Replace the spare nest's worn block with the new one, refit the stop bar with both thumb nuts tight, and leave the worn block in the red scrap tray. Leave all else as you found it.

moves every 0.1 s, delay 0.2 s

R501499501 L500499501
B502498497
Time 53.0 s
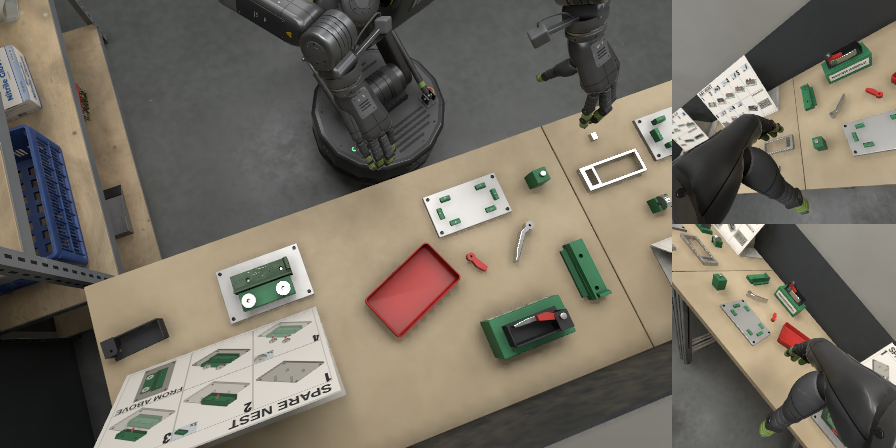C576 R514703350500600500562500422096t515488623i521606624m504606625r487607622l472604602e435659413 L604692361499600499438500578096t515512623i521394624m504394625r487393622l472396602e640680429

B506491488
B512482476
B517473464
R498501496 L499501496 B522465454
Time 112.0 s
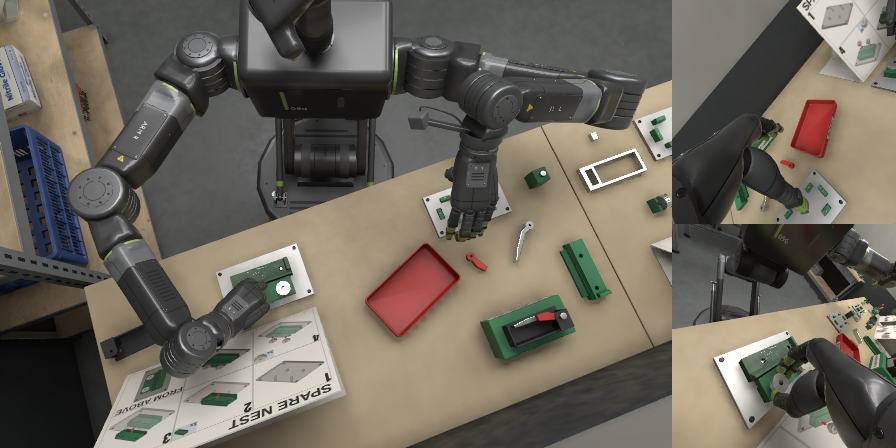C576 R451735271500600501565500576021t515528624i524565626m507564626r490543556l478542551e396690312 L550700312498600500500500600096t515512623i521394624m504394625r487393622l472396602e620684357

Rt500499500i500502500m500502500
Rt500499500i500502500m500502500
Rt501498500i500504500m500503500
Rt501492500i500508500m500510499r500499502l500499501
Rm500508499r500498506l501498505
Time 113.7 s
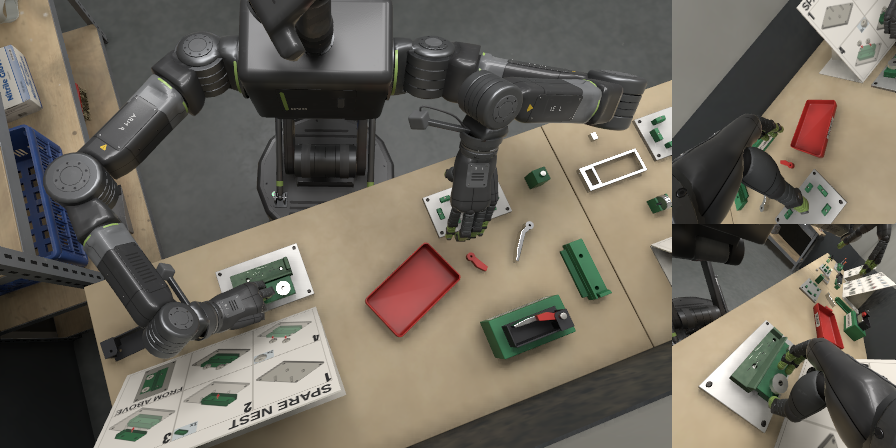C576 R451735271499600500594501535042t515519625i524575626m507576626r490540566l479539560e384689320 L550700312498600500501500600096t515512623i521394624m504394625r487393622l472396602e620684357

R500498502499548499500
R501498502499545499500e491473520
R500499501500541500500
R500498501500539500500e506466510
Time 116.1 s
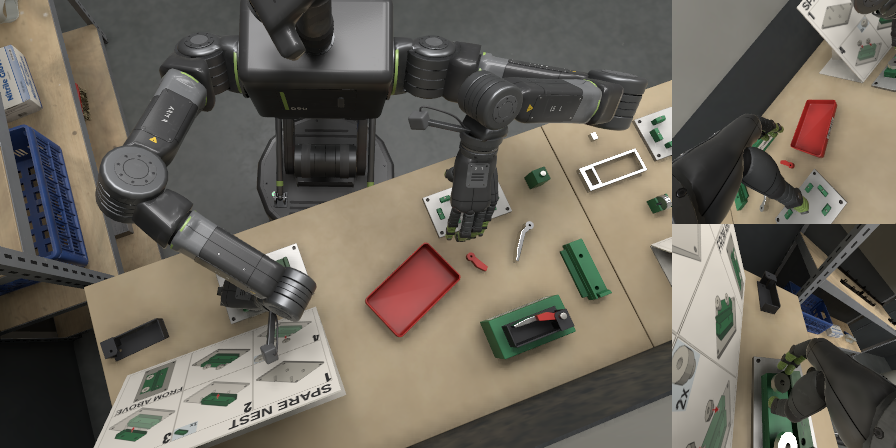C576 R453736271500600500402500518042t515519625i524575626m507575626r490540566l479539560e418667311 L550700312498600500500500600096t515512623i521394624m504394625r487393622l472396602e620684357

Rt500501500i500499500m499499500
Rt500506500i500494500m499495500
Rm500495500
Rt500505500i500494500m500495500
Rt500505500i500494500m500495500
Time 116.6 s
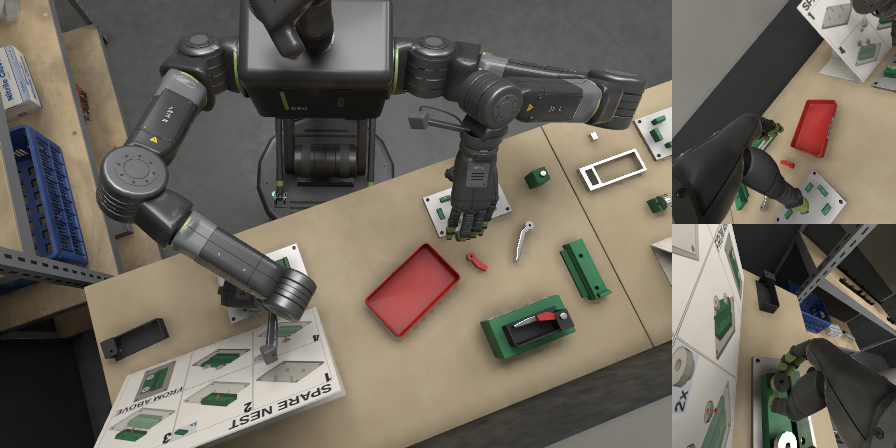C576 R453736271500600500402500518035t515522625i524572626m506572626r490540566l479539560e418667311 L550700312498600500500500600096t515512623i521394624m504394625r487393622l472396602e620684357

Rt500505500i500494500m500495500
Rt500505500i500494500m500495500
Rt500500499i500499500m500495500
Rt500505499i499496499m500498499
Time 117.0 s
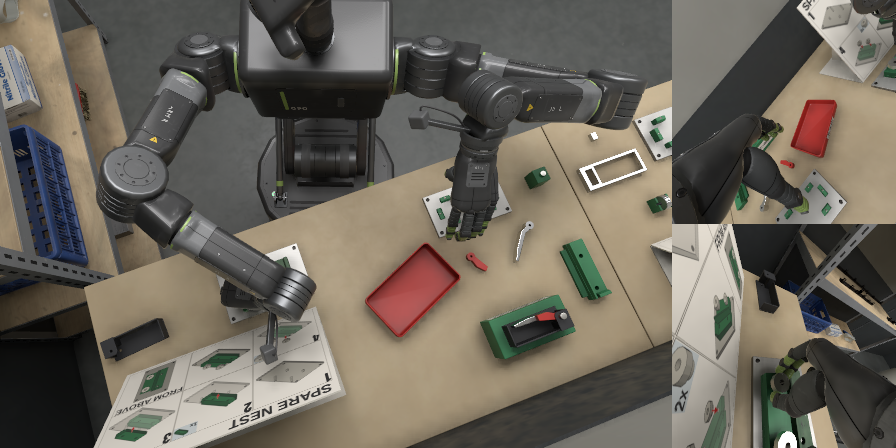C576 R453736271500600500402500518024t515526625i524565626m506566626r490540566l479539560e418667311 L550700312498600500500500600096t515512623i521394624m504394625r487393622l472396602e620684357

Rt501512497i499493498m500496498r500500498l500500498
Rt501518495i499491497m500494497r500500497
Rt501514497i499493498m500495498r500500497l501500497
Ri499493498r500500497
Rt501514497i499492498r500500497l501501497
Rt501514496m500494498r500500497
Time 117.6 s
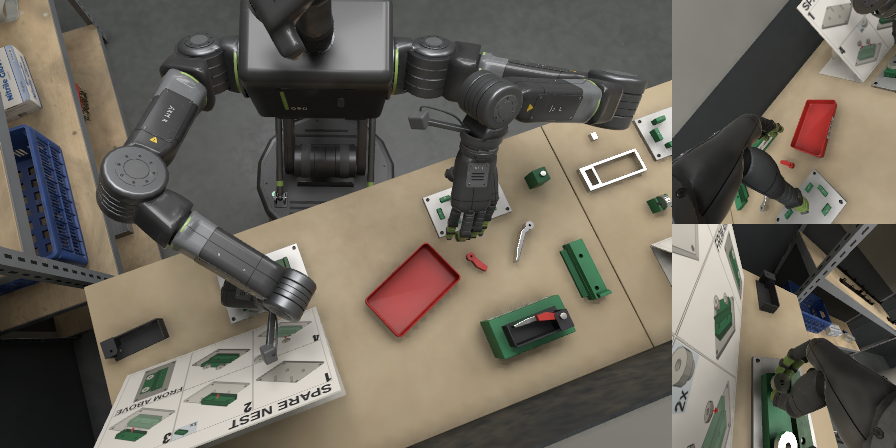C576 R453736271500600500402500518022t515528625i524564626m506565625r490540563l479539557e418667311 L550700312498600500500500600096t515512623i521394624m504394625r487393622l472396602e620684357

Rr500500497l500500498
R499499501500498500500t501515496r500501497l500500498
R499499501500491500500l500500498e499495503
R499498501500483500500i498491497m500494497r500501498l500501498
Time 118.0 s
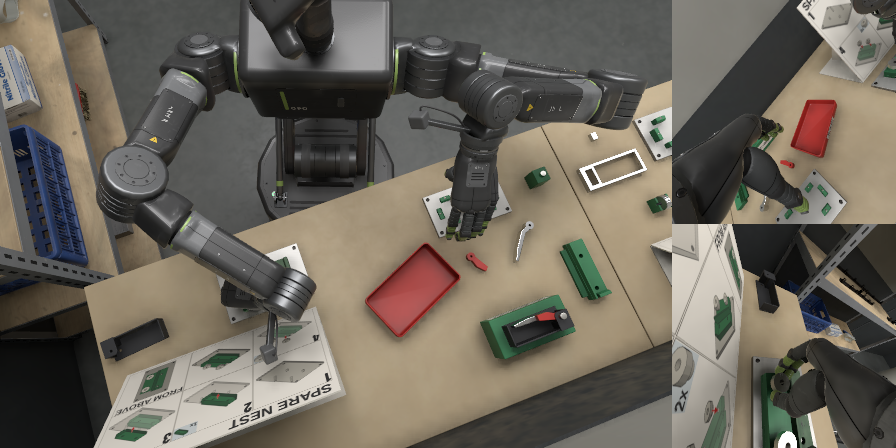C576 R453736271500600500402500518022t515528625i524564626m506565625r490540559l479540554e418667311 L550700312498600500500500600096t515512623i521394624m504394625r487393622l472396602e620684357

R498498501500473500500t501516495m500493497
R498498501500465500500t501517495r500501499l500501499
R499498501499461500500l500501499e479490511
R499498501499461500500t501518495r499501499
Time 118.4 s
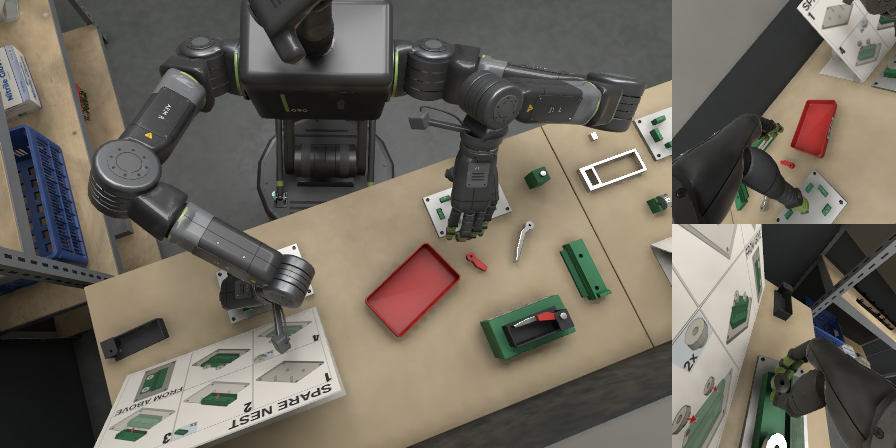C576 R453736271500600501401500490022t515527625i524564626m507565625r490541557l479541552e415665313 L550700312498600500500500600096t515512623i521394624m504394625r487393622l472396602e619684356

R499498501500461500500i499491497m499493497r499501499
R499498500500460499500e470497513
R499499500500461499500
R499499501500461500500
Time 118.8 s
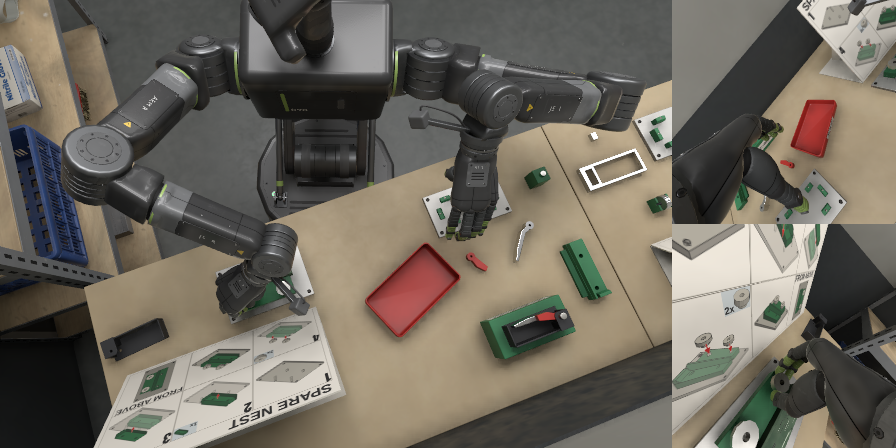C576 R453736271500600501421500439022t515528624i524564625m506565625r490542556l478542551e406662317 L550700312498600500500500600096t515512623i521394624m504394625r487393622l472396602e619684356

R499499501500460500500
R499499501500461499500e465509519
R499499501499461499500
R499498501499461500500
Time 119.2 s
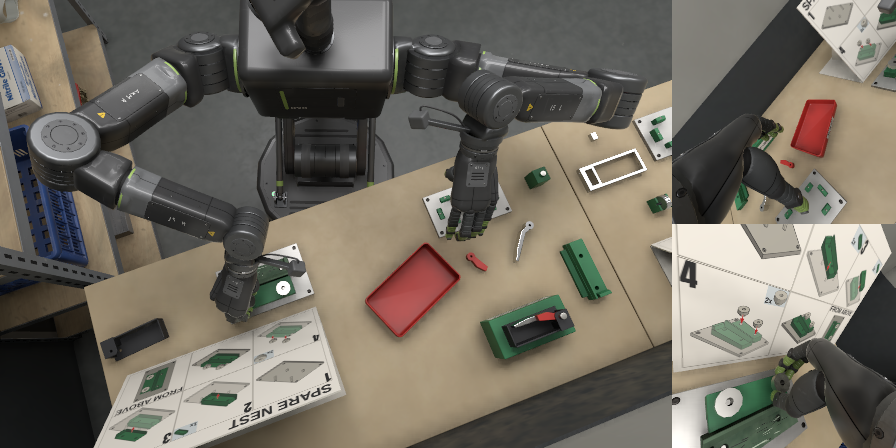C576 R453736272500600501472501404021t515528625i524564625m506564625r490543556l478542551e389664325 L550700312498600500500500600096t515512623i521394624m504394625r487393622l472396602e620684357

R499498501500461500500e471513517
R499499500500461499500
R499499501500461499500
R499499501500461499500
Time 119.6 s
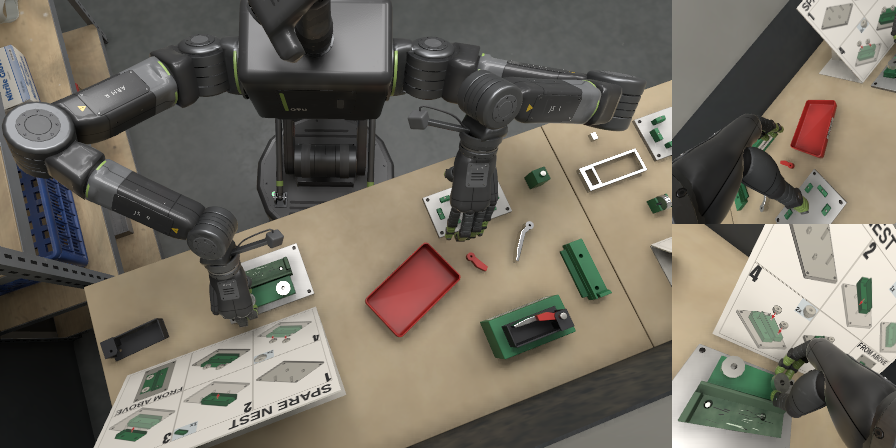C576 R452736272499600501520501402021t515528625i524564625m506564625r490543556l478542551e380668331 L550699312498600500500500600096t515512623i521394624m504394625r487393622l472396602e620684357

R500499500500461499500
R500499500500461499500
R500499501500461500500
R500499501500461500500e502520490
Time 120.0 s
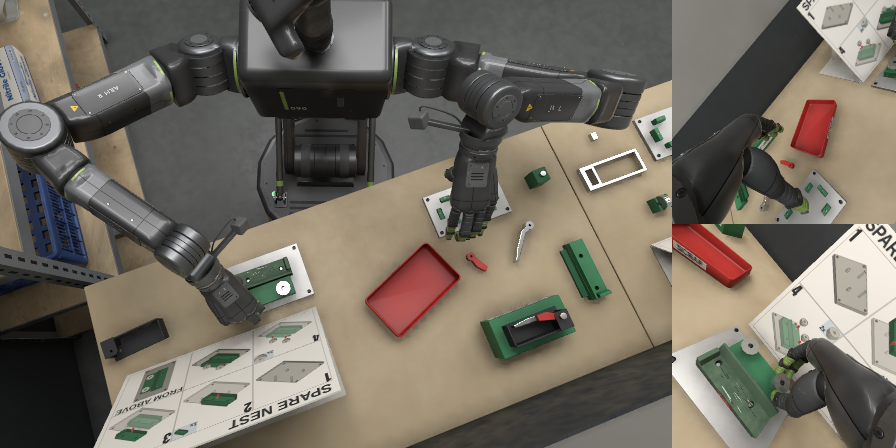C576 R451736272500600501573500431021t516528625i524564625m506564625r490543556l478542551e372677334 L550700312498600500500500600096t515512623i521394624m504394625r487393622l472396602e620684357

R500499501500461499500
R500499501501460499500
R500499501501460500500e517515479
R501499501501460500500
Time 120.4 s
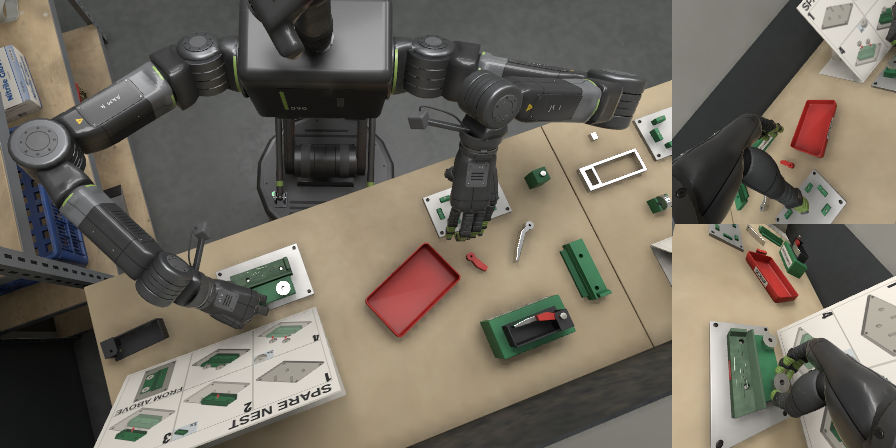C576 R451736272500600500596500472021t516528625i524564625m506564625r490543556l478542551e373683331 L550700312498600500500500600096t515512623i521394624m504394625r487393622l472396602e620684357

R501499501501460500500
R500499501501460500500e529506475
R500499501501460500500
R500499501500460500500
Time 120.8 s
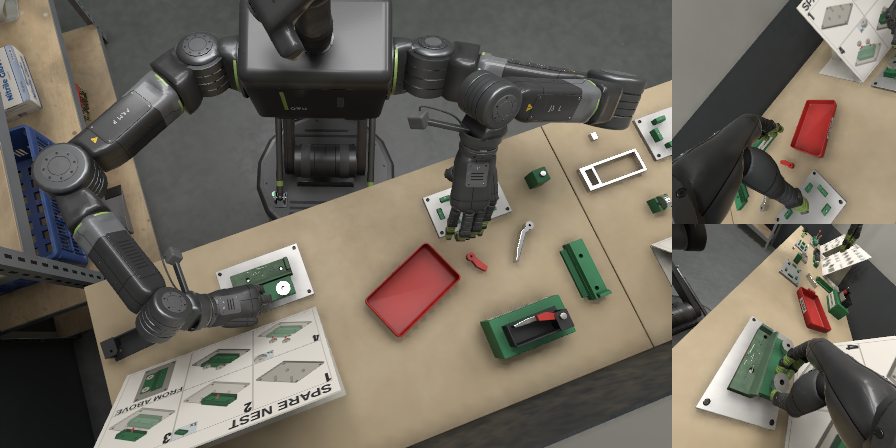C576 R451736272500600500596500527021t516528625i525564625m506564625r490543556l478542551e380689322 L550700312498600500500500600096t515512623i521394624m504394625r487393622l472396602e620684357

R501499501500460500500e536502479
R501499502501461501500
R501498502501467501500
R500497502501476501500
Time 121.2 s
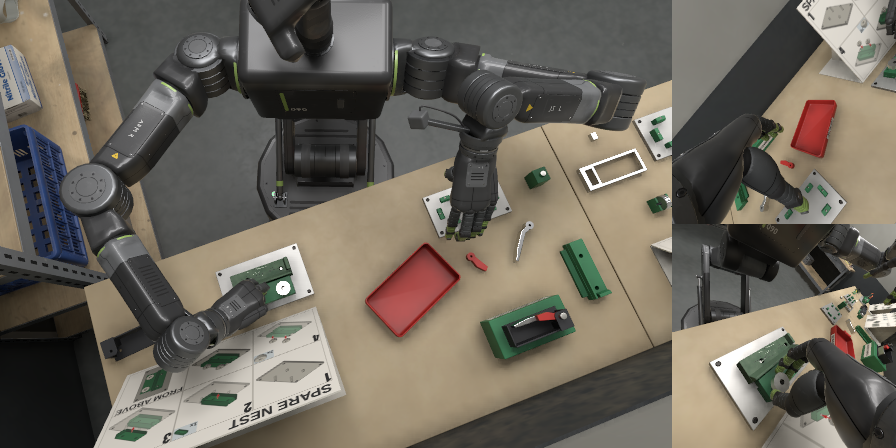C576 R451736271501600499568500574021t516528624i525565625m506565625r490543556l478542551e393691314 L550699312498600500500500600096t515512623i521394624m504394625r487393622l472396602e620684357

R500496502501486501500
hold
hold
R500497502500500500500
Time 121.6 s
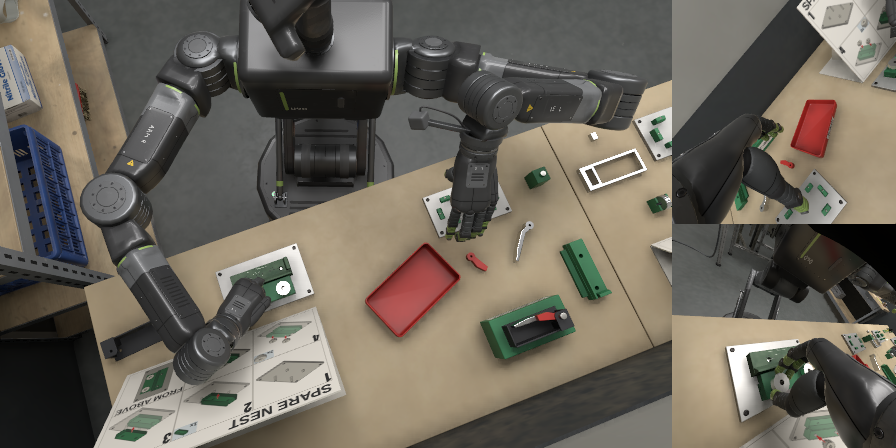C576 R451735271500600500543500590021t516528624i525564625m506565625r490543556l478542551e402691310 L550700312498600500500500600096t515512623i521394624m504394625r487393622l472396602e620684357

hold
Rt499509498i499495499m500496499
Rt500501500i500501500m500500501
Rt500499500m500501500
Rt500499500i500502500m500502500
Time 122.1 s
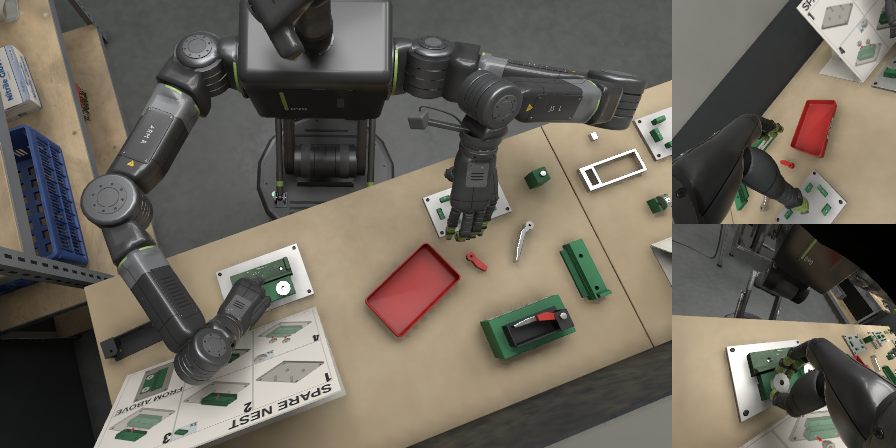C576 R451735271500600500543500590023t516527625i525565626m506565625r490543556l478542551e402691310 L550700312498600500500500600096t515512623i521394624m504394625r487393622l472396602e620684357

Rt500499499i500502500m500503499
Rt500499500i500503500m500503500
Rt500493499i500508500m500508500r500500503l501498502
Rt499492499i499508500r500499503l501497503
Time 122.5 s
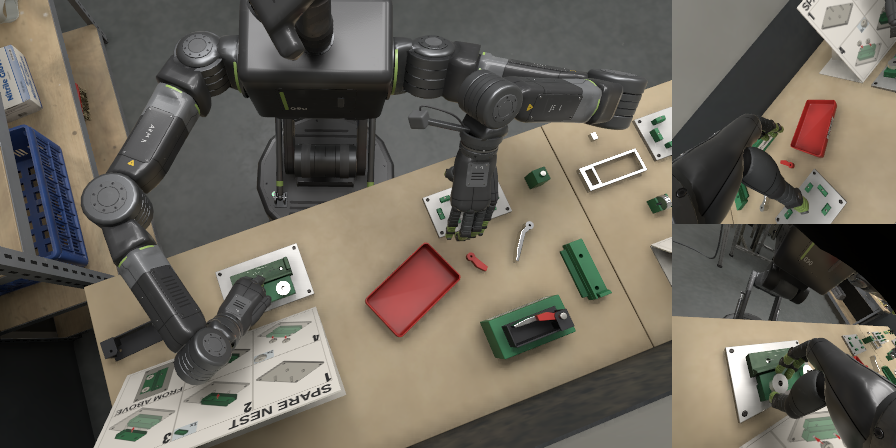C576 R451735271500600500543500590028t516524625i525567625m506568625r490543556l478542551e402691309 L550700312498600500500500600096t515512623i521394624m504394625r487393622l472396602e620684357

Rt499495500r500498507l500498505
Rr500499504
R499499501500504500500l501500503
R499499501500511500500t500501500r500500502l501500502e491497504
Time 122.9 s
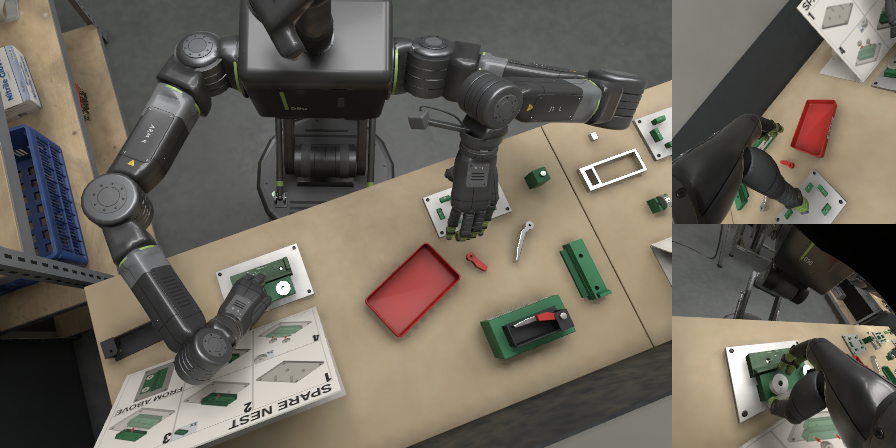C576 R451735271500600500543500590042t515518624i524575625m506575625r490541561l478539555e402691309 L550700312498600500500500600096t515512623i521394624m504394625r487393622l472396602e620684357

R498498501500524500500
R499498501499540500500r500500502l500500502
R499498501499550500500m501500500r500500502e457497524
R499498501500554499500
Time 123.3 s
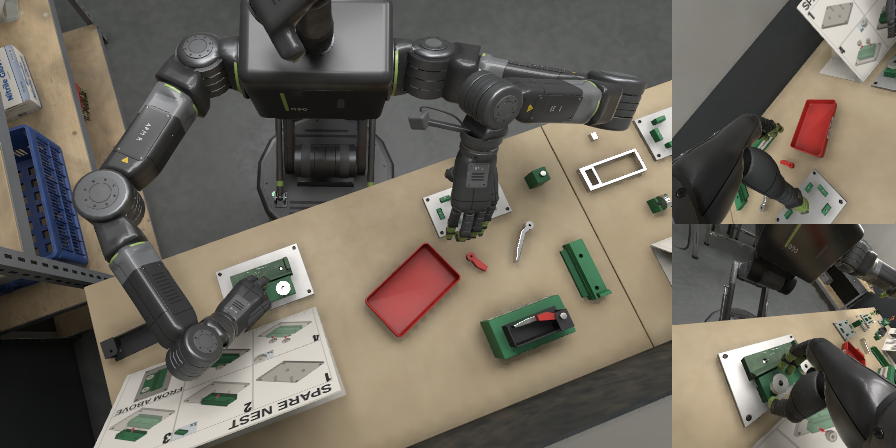C576 R451735271499600500563500578042t515518624i524575625m506575625r490541564l479539558e398690311 L550700312498600500500500600096t515512623i521394624m504394625r487393622l472396602e620684357

R499498501500554499500l500500501e459492531
R499498500499554499500
R500499501499552500500e471485530
R500499501499549499500e480479526
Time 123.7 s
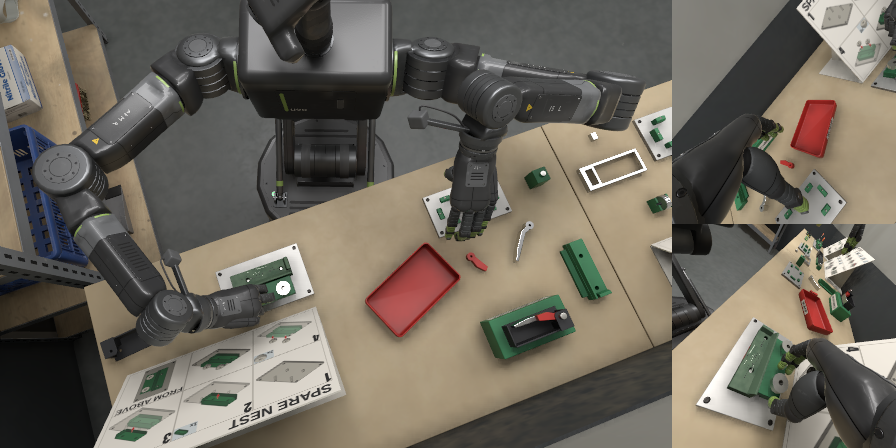C576 R451735272499600501599501514042t515518624i524575625m507575625r490541565l479539559e381688322 L550700312498600500500500600096t515512623i521394624m504394625r487393622l472396602e620684357

R500498502499546499500e489471522 Le500498502
R500498502499541499500
R500500502500538500500
R501498500500538500500
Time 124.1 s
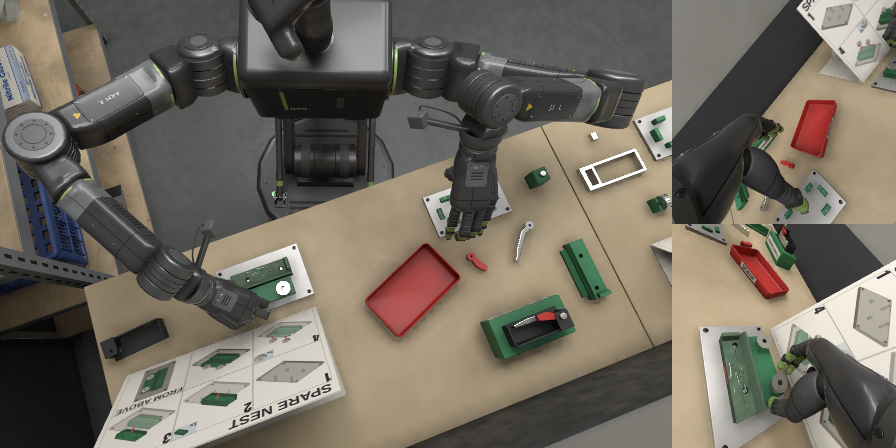C576 R451735272499600501582501443042t515518624i524575625m507575625r490541566l478539560e373677334 L550700313498600500500500600096t515512623i521394624m504394625r487393622l472396602e620684357

R501499501500538500500e507486499
R500499501500538500500e505503492
R500499501500542500500e507512485
R500499500500548500500
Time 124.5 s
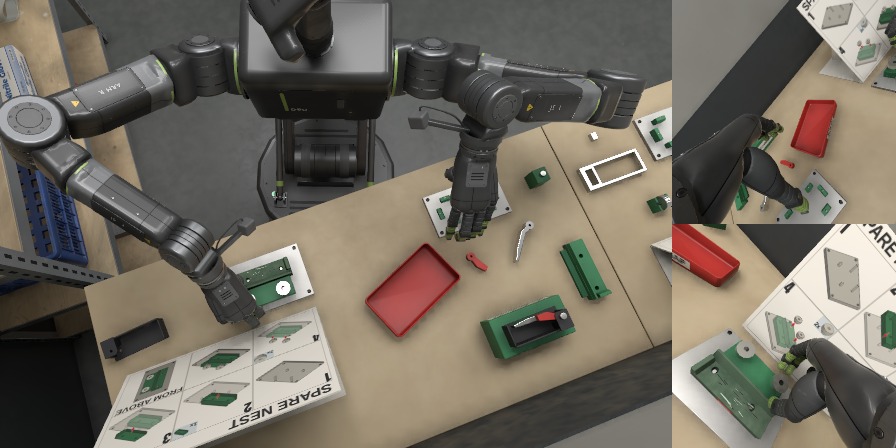C576 R452735272500600501549501413042t515518624i524575625m507575625r490541566l478539560e375671335 L550700312498600500500500600096t515512623i521394624m504394625r487393622l472396602e620684357

R500499500499552500500
R500498500499554501500
R500498501500555501500e546485473
R500498501501555500500e549485476 Le500502498
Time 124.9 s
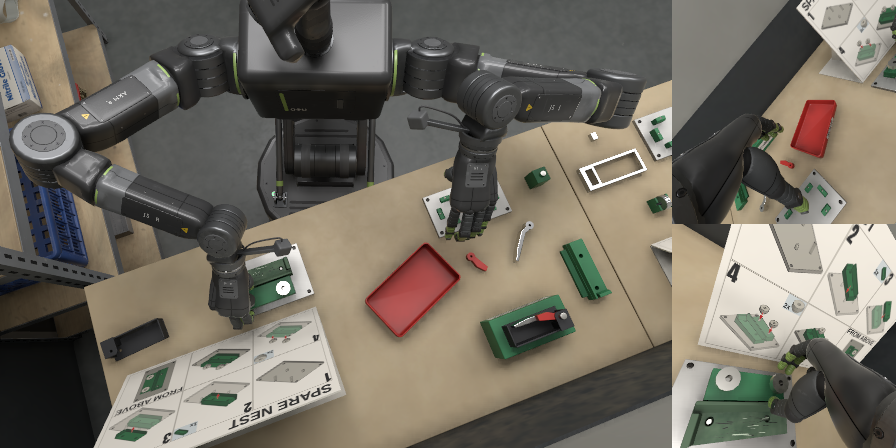C576 R452735272501600500484501401042t515518624i524575625m507575625r490541566l478539560e381672327 L550700312498600500500500600096t515512623i521394624m504394625r487393622l472396602e620684357

R500499502500555501500e550487479
R499500502501554501500
R499499501501554501500e542499484
R499500501501554500500e543492490
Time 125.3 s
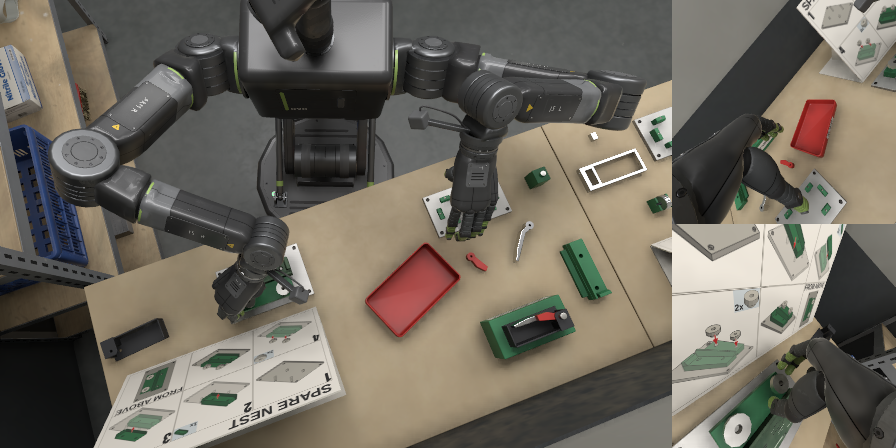C576 R453735271501600500420500440042t515518624i524575625m507575625r490541566l478539560e400667318 L550700312498600500500500600096t515512623i521394624m504394625r487393622l472396602e620684357

R499500502500548501500e539489495
R500500502500535500500
R499501501500522500500
hold
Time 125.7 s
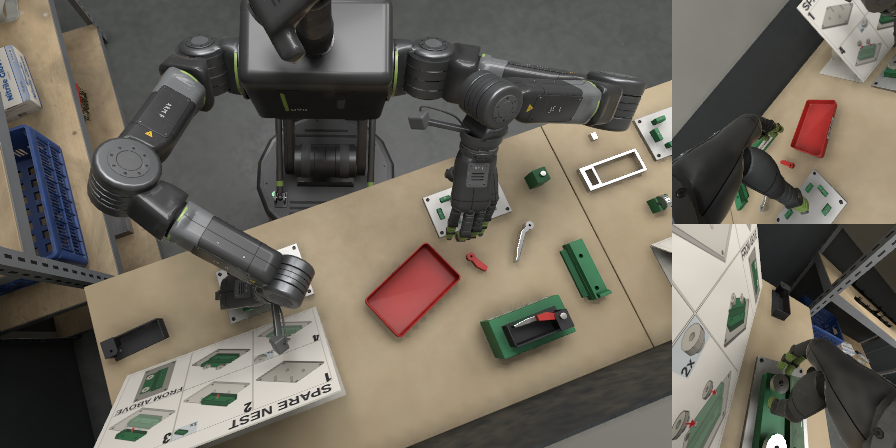C576 R453735271500600500400500505042t515518624i524575625m507575625r490541566l478539560e416664313 L550700312498600500500500600096t515512623i521394624m504394625r487393622l472396602e619684357

R499500501
R500500502500500500500
R500499501
hold
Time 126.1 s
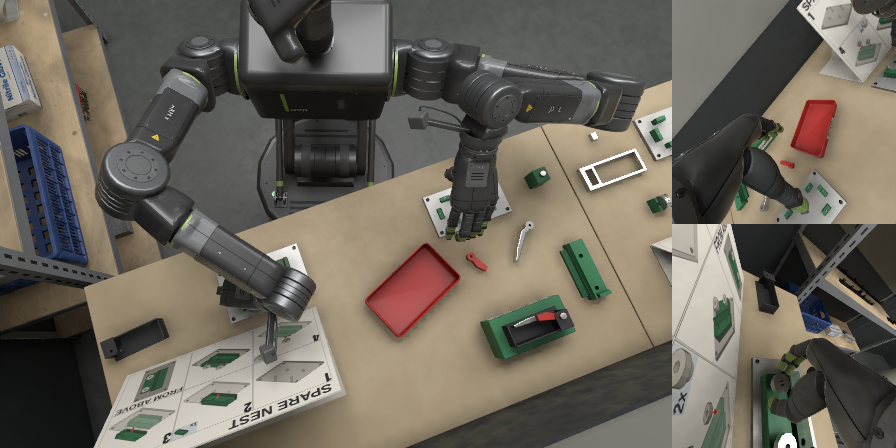C576 R452736271500600500402500518042t515518624i524575625m507575625r490541566l478539560e419665312 L550700312498600500500500600096t515512623i521394624m504394625r487393622l472396602e619684356

Rt500502500i500498500m500498500
Rt500505500i500495500m500495500
Ri500495500
Rt500505500i500495500m500495500
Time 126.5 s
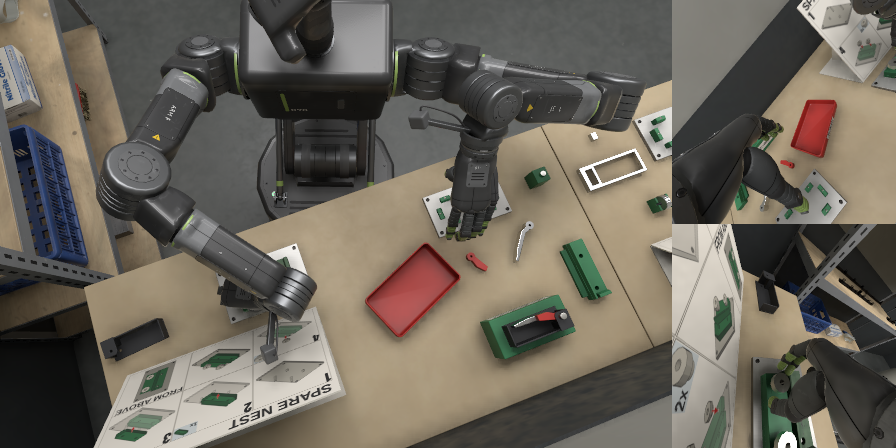C576 R453736271500600500402500518040t515519624i524574625m507574625r490541566l478539560e419665312 L550700312498600500500500600096t515512623i521394624m504394625r487393622l472396602e619684356

Rt500504500i500495500m500495500
Rt499504500i500495500m500495500
Rt499505500i500495500m500495500
Rt500505500i500497500m499500500
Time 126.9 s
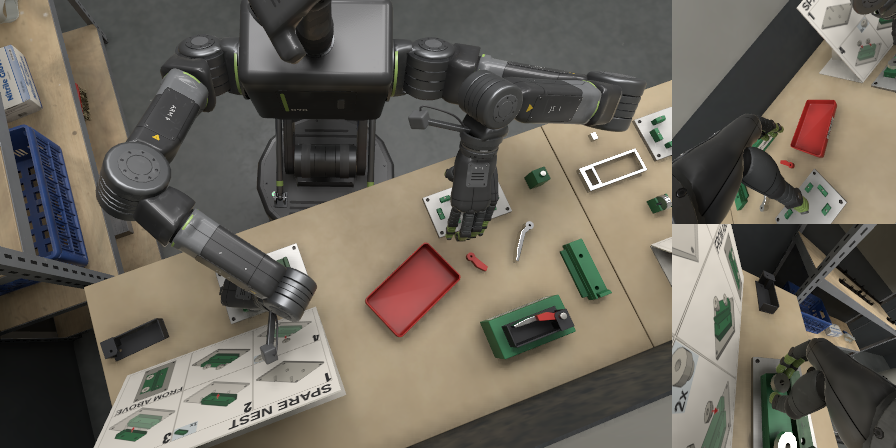C576 R453736271500600500402500518027t516525625i524567626m507567625r490541566l478539560e419665312 L550700312498600500500500600096t515512623i521394624m504394625r487393622l472396602e619684356

Rt500503499i500498499m499498499
Rt501510497i499495498m500495498r500500499l500501498
Rt501515495i499492497m500492497r500500497l501500497
Rt501511497i499493498m500494498l501501497
R499499501m500495498r500500497l501501497
Rt501511497r500500497
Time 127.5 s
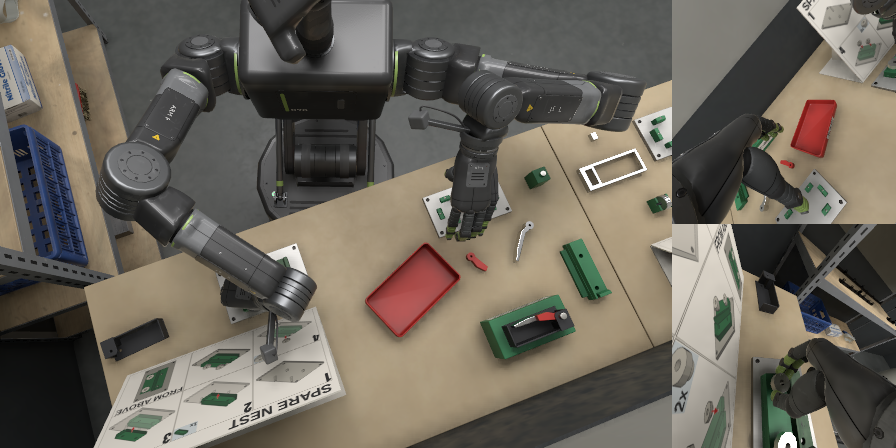C576 R453736271500600500402500518022t515528624i524565625m506565625r490541564l479539558e419665312 L550700312498600500500500600096t515512623i521394624m504394625r487393622l472396602e619684356

Rl500500498
Rt501512497r500501497l500500498
Rl500500498
Rt501513497m500495498r500501497l500501498
R499499501500497500500i499493498m500494498l500501498
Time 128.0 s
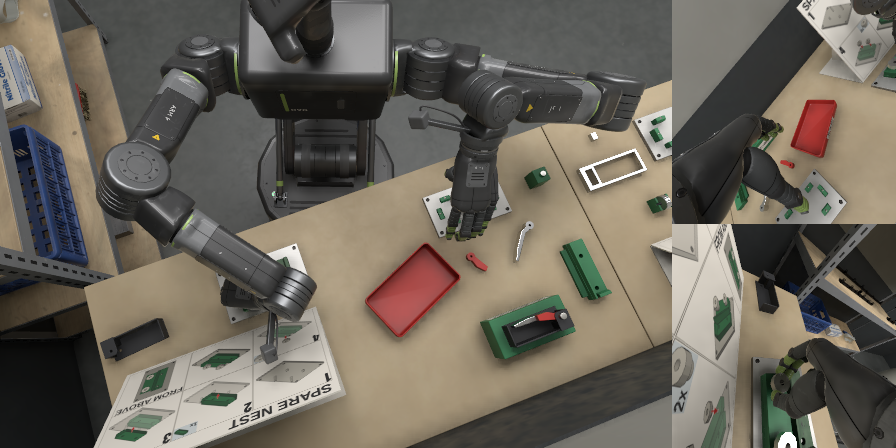C576 R453736271500600500402500518022t515528624i524565625m506565625r490541560l479540554e419665312 L550700312498600500500500600096t515512623i521394624m504394625r487393622l472396602e619684356

R499498501500489500500r500501498e498494503
R499498501500479499500t501514496i499492498l500501499
R499498501500470499500r500501499
R499499501500464500500
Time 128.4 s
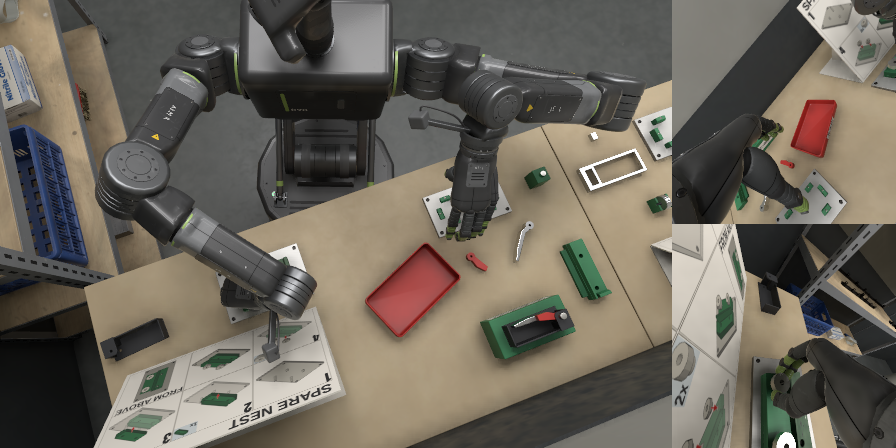C576 R453736271500600500401500512022t515528624i524565625m507564625r490542557l478541552e418665313 L550700312498600500500500600096t515512623i521394624m504394625r487393622l472396602e619684357

R499498500500461500500e479491511
R499498500500460500500t501515496
R499498501499460500500m499493498
R499498501499460499500t502516495e469497514
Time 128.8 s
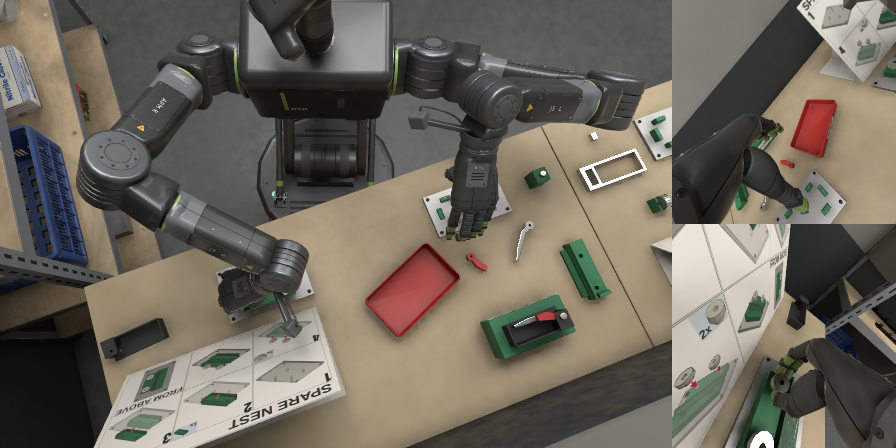C576 R453736271500600501409500459022t515528624i524565625m507564625r490543556l478542551e409661317 L550700312498600500500500600096t515512623i521394624m504394625r487393622l472396602e620684357

R499498501500461499500m500493497
R499498501500461500500
R500499501500461500500
R500499501500461499500e465509518
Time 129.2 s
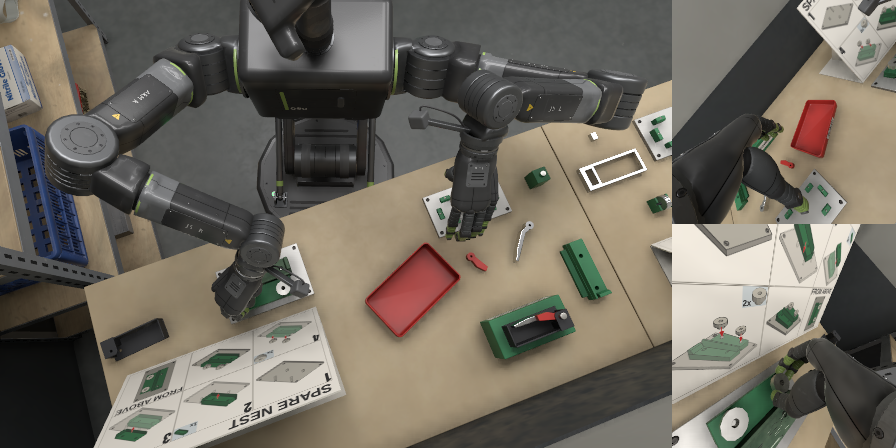C576 R453736272500600501439501421021t515528624i524565625m506564625r490543556l478542551e399660322 L550699312498600500500500600096t515512623i521394624m504394625r487393622l472396602e620684357

R500498501500460499500
R500498501500460499500
R500498501500460500500e472515517
R500498501499461500500i498491498
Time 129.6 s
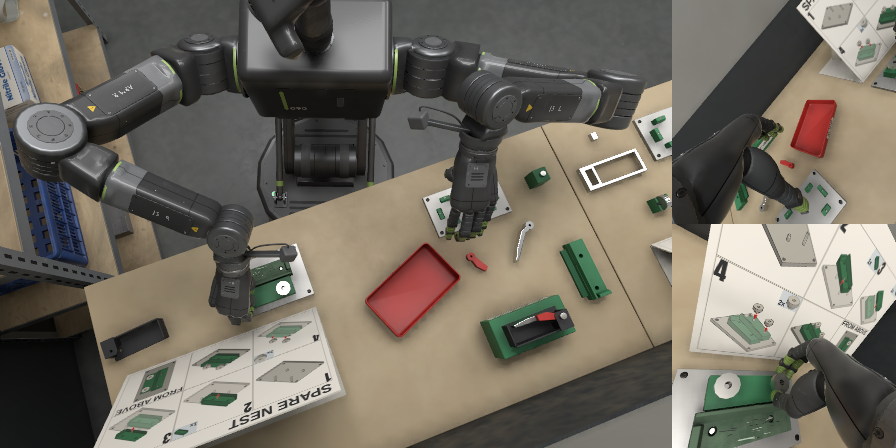C576 R452736272500600501489501401021t515528624i524565625m506564625r490543556l478542551e385664328 L550700312498600500500500600096t515512623i521394624m504394625r487393622l472396602e620684357

R500498501499461499500
R500498501500460499500
R500499502500460500500
R500499502500460500500e491528496
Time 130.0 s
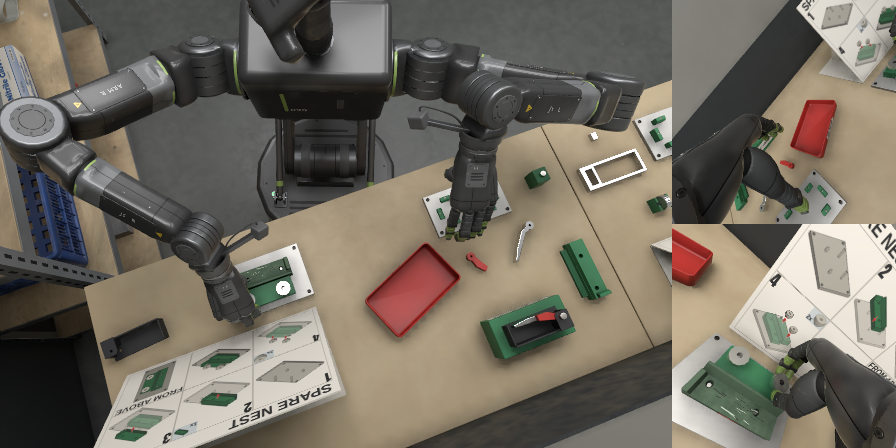C576 R452736272500600501543501410021t515528624i524565625m506564625r490543556l478542551e375671334 L550700312498600500500500600096t515512623i521394624m504394625r487393622l472396602e619684356

R500499502500460500500
R499499502500460500500
R500499502500459500500
R500499502500460499500
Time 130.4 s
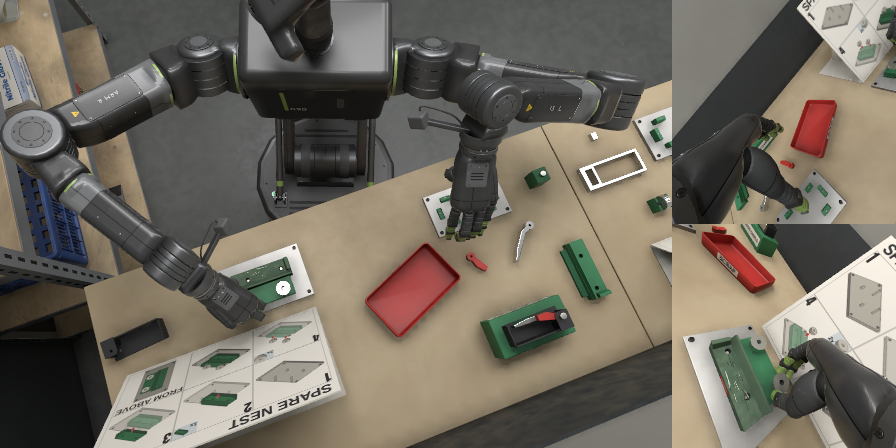C576 R451735272500600501584501446021t515528624i523565626m506564625r490543556l478542551e372681333 L550699312498600500500500600096t515512623i521394624m504394625r487393622l472396602e620684357

R500499502500460499500e518512479
R499499502500460500500
R500499501499460501500
R500499501499460500500e529505477
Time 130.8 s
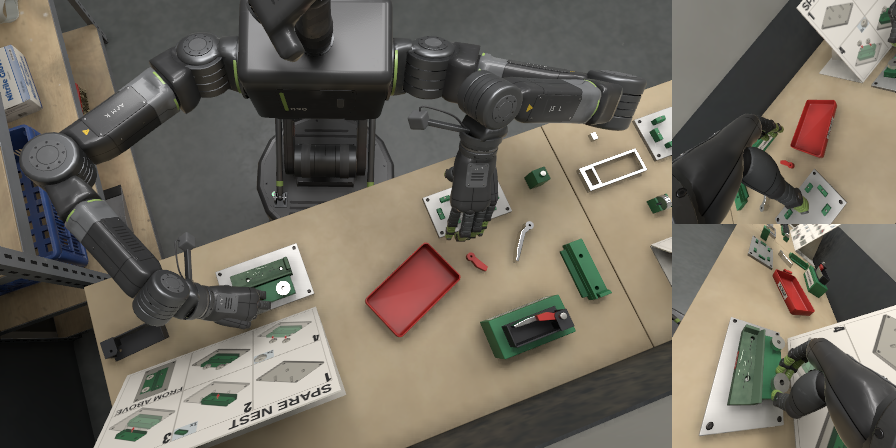C576 R451735272500600501600500499021t515528624i523565626m506564625r490543556l478542551e377688326 L550700312498600500500500600096t515512623i521394624m504394625r487393622l472396602e620684357

R500499501500460500500
R499499501500461500500
R499500501500461501500e535498481
R499499501500464501500
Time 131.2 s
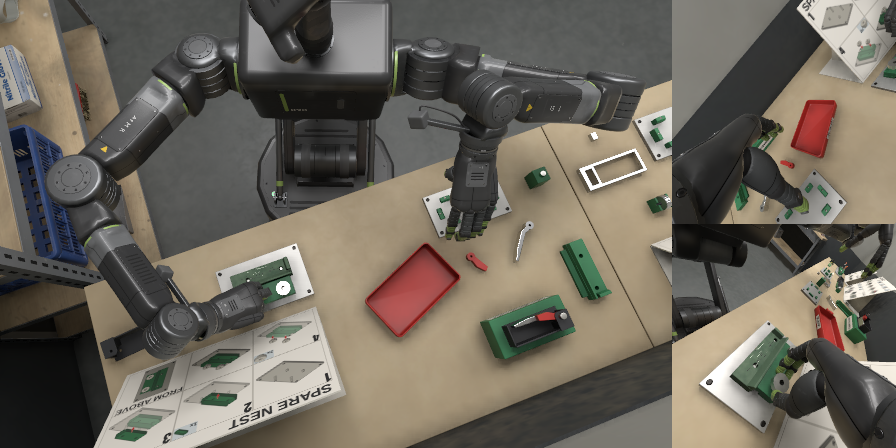C576 R451735271500600500582500558021t515528624i523565626m506564625r490543556l478542551e391691315 L550700312498600500500500600096t515512623i521394624m504394625r487393622l472396602e619684357

R500497501500471501500t500515496i499491497m500494498e527494488
R499497501500481500500
R499497501500491500500
hold
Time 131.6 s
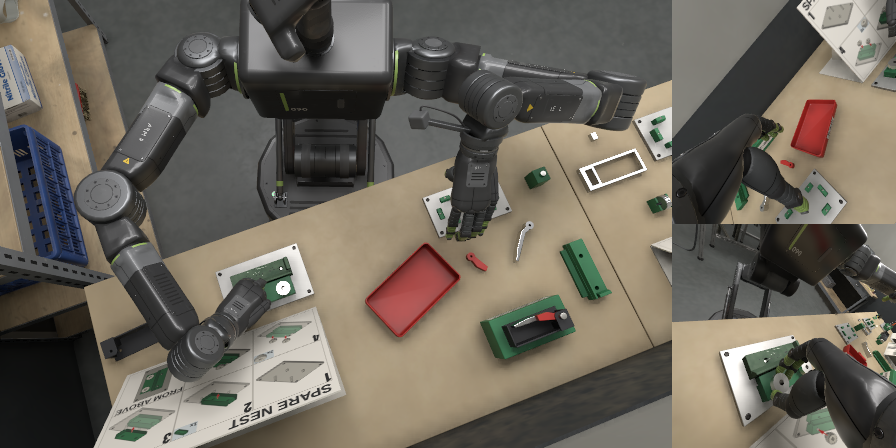C576 R451735271500600500551500586021t515528624i523565626m507564625r490543556l478542551e400690310 L550700312498600500500500600096t515512623i521394624m504394625r487393622l472396602e620684357

hold
hold
Rt501513497i499493498m500495499
Rt500505499i500497499m500498499
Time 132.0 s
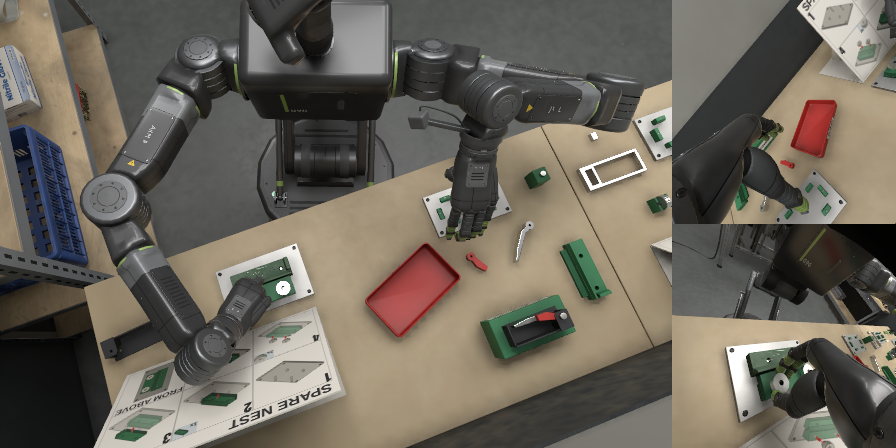C576 R451735271500600501544500590021t515528624i524565625m507564625r490543556l478542551e402690309 L550700312498600500500500600096t515512623i521394624m504394625r487393622l472396602e619684356

Rt500499500i500501500m500501500
Rt500499500i500501500
Rt500498500i500502500m500502500
Rt500498500i500502500m500502500
Rt500495500i500505500m500505500r500500501l500500501
Rt500493500i500507500m500508500r500499502l501498503
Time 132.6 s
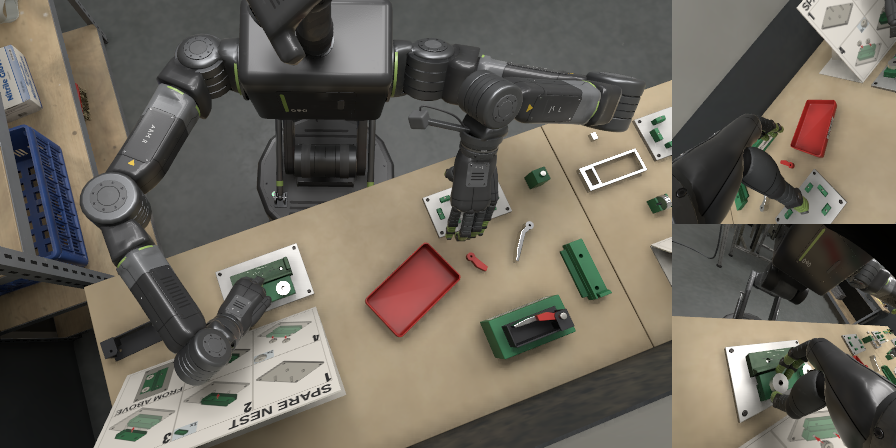C576 R451735271500600501544500590026t514526624i524567625m507566625r490543556l478542551e402689309 L550700312498600500500500600096t515512623i521394624m504394625r487393622l472396602e619685356

Rr500498506l501497504
Rr500499504l500499504
Rl500499503
Rr500500502
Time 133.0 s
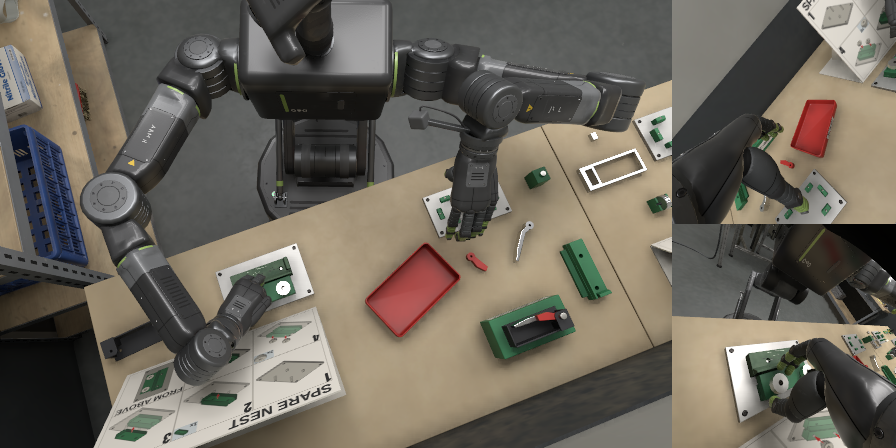C576 R451735271500600501544500590040t514519624i524574626m507574625r490541560l479540555e402689309 L550700312498600500500500600096t515512623i521394624m504394625r487393622l472396602e619685356

Rl500500502
R499499501500507500500r500500502l500500502
R499499501499516500500r500500502
R499499501499531500500r500500502l501500502e474499513
R499499501500544500500
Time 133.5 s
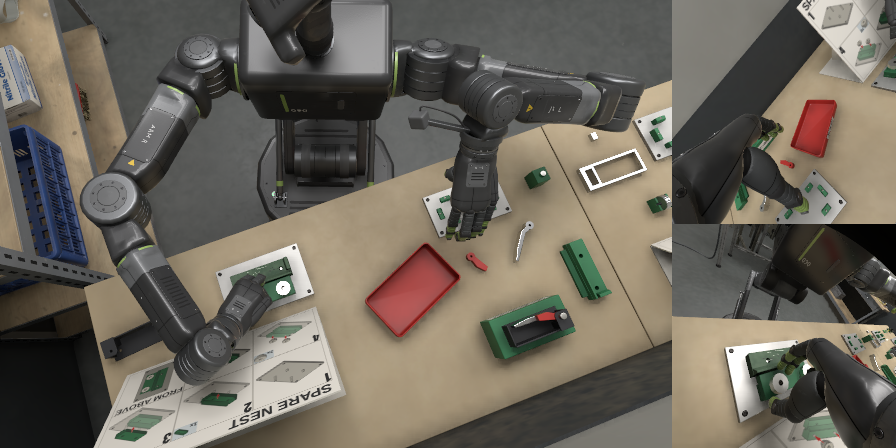C576 R451735271500600501549500587041t514518624i524575626m507575625r490541564l478539558e399690310 L550700312498600500500500600096t515512623i521394624m504394625r487393622l472396602e619685356

R498498501500552500500r500499501e457495526
R498500501500554499500r500499501
R499499501499554499500e460491532
R500498501499554499500
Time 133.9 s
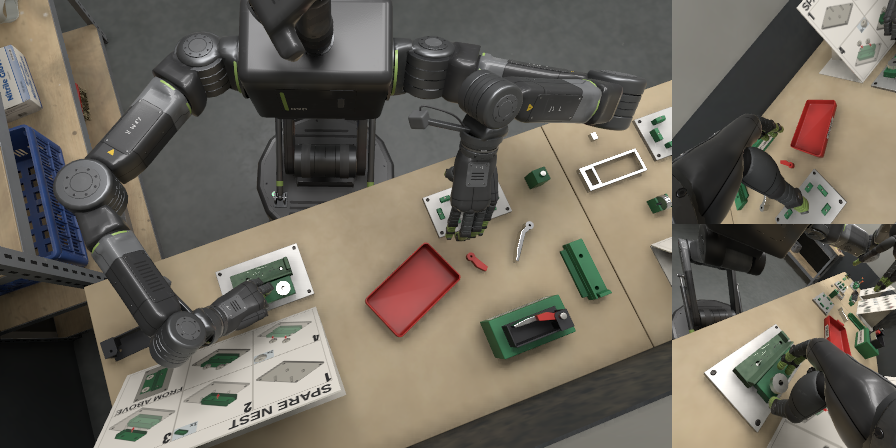C576 R451735271499600500586501551041t514518624i524575626m507575625r490541565l479539560e388689317 L550700313498600500500500600096t515512623i521394624m504394625r487393622l472396602e620684357

R501498502499552499500e475481529
R501499502500549499500
R500498501500545499500e494466520
R500499501500541500500
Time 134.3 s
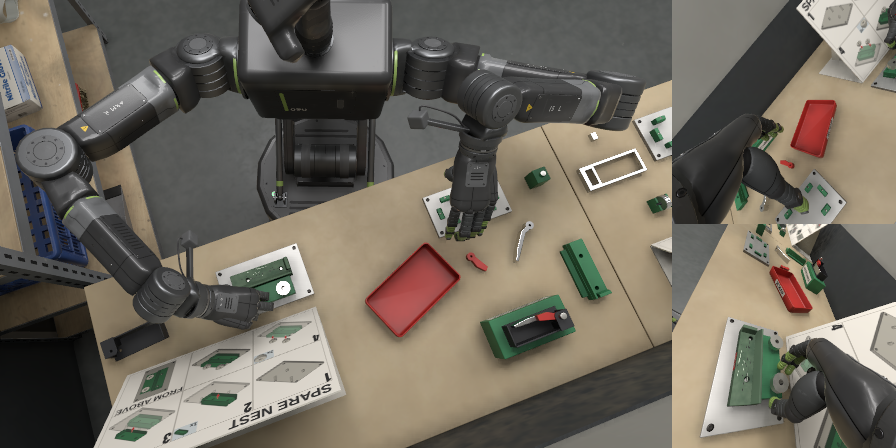C576 R451735272499600501598501480041t514518624i524575626m507575625r490540566l479539560e375684329 L550700312498600500500500600096t515512623i521394624m504394625r487393622l472396602e620684357

R500498501499538500500
R500498501499537500500e507480504
R500499502500537500500e505496496
R500499501500538500500e505509489
